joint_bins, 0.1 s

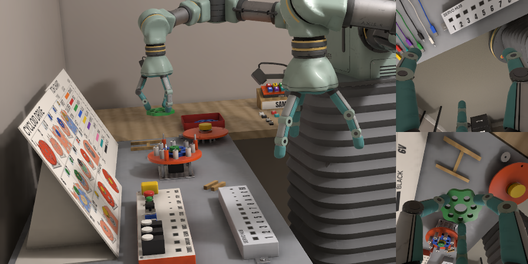R joints 101 48 -106 91 -113 99 21, 532 -309 139, 0 0 -100, -98 18 0, 61, tips 0 -32 147, 27 15 147, -45 26 147. L joints 118 83 -106 103 -128 125 -113, 378 508 209, 0 0 -100, 0 -100 0, 142, tips 0 82 147, 71 -41 147, -71 -41 147. Torso joints 321. Base. Camera 780 1525 494, -19 -95 -23, -98 21 -6

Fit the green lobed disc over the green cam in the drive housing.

126 119 131 129 127 128 139 83 128 128 128 128 128 128 128 128 128 128 128 128 128 128 128 128 255 128 128 128 128 128 128 128 128 128 128 128 128 128
